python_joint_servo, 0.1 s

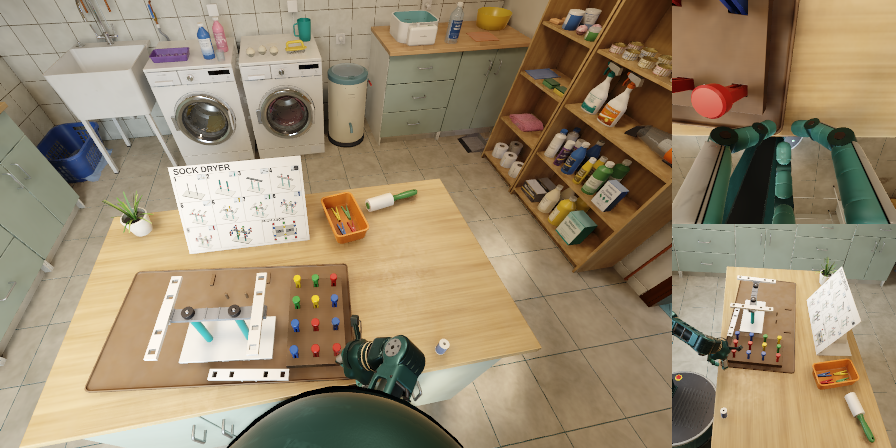R joints 25 -7 101 43 -98 85, 341 -32 892, 4 4 -100, -28 -96 -5, 22, tips 0 -20 152, 16 10 152, -16 10 152. Torso joints 842. Base. Head 5 49. Camera 108 6 1735, 66 5 -75, 8 -100 0
arm.servo_j([0.440, -0.126, 1.771, 0.750, -1.711, 1.485])
arm.gripper.move(0.022)
arm.move_thumb(0.000, -0.020, 0.152)
arm.move_index(0.016, 0.010, 0.152)
arm.move_middle(-0.016, 0.010, 0.152)
torso.move(0.842)
base.move(0.000, 0.000, 0.000)
head.move(0.080, 0.853)

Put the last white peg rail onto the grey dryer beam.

arm.servo_j([0.439, -0.124, 1.731, 0.748, -1.681, 1.458])
arm.move_thumb(0.000, -0.020, 0.153)
arm.move_index(0.017, 0.010, 0.152)
arm.move_middle(-0.017, 0.010, 0.152)
